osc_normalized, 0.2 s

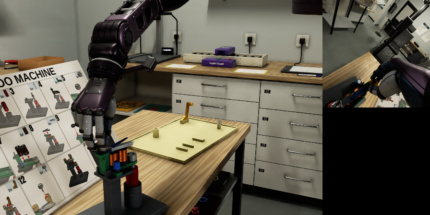R 502 76 168, 0 -1 -100, 34 94 -1, 11, tips 13 27 104, 20 51 105, 5 52 105, -8 34 50, -17 33 45. Base. Camera 435 683 402, -6 -96 -27, -100 7 0

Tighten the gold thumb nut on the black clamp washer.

[-0.001, 0.001, -0.004, -0.003, 0.000, -0.442, 1.00, 0.000, 0.000, 0.000, 0.000, 0.000, 0.000, -0.001, -0.006, 0.001, -0.006, 0.000, -0.008, -0.001, 0.000, -0.007, 0.000, 0.000, 0.000]
